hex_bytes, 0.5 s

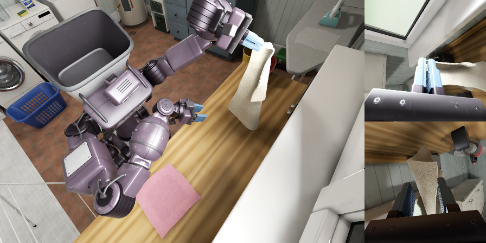R 15 620 460, 84 51 19, -22 0 98, 43. L 176 308 455, 86 39 -32, -46 88 -16, 3. Camera 820, -9 82 56, 99 11 0

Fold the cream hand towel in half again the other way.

8007FF7FF8008008008C385A89F7BD800800800F67
